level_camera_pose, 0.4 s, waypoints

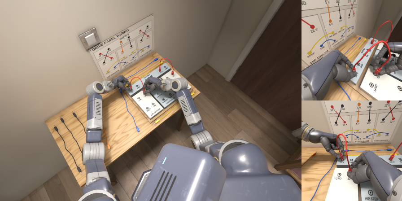R -63 881 514, -60 76 -24, -40 -3 92, 0, tips 16 38 124, 16 57 125, 7 45 63, -10 43 56, -22 42 51. L -154 883 540, 61 79 -5, -2 -4 -100, 0, tips 15 -37 124, 16 -58 125, 7 -45 63, -10 -43 56, -22 -42 51. Base. Camera 957, -3 89 45, 100 3 0
R484720378440576476460497592000t500500500i500500500m500500500r500500500l500500500 L462721385561579495498496400000t500500500i500500500m500500500r500500500l500500500 B500500500

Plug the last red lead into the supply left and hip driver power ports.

R485726378440576476460497592001t505539477i509460474 L462726384561579495498495400000t506461478i509538476r500500499
